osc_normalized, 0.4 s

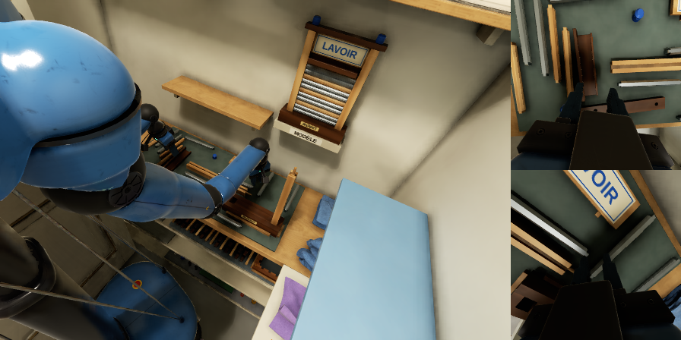R 641 -92 927, 19 2 -98, 94 -31 17, 25. L 438 242 982, 34 3 -94, 7 -100 0, 42. Base. Camera 39 -481 1696, 59 40 -70, 67 -73 15

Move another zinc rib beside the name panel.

[0.095, -0.203, 0.001, 0.064, -0.111, -0.427, 0.48, 0.000, 0.000, 0.000, 0.000, 0.000, 0.000, 0.10, 0.000, 0.000, 0.000]
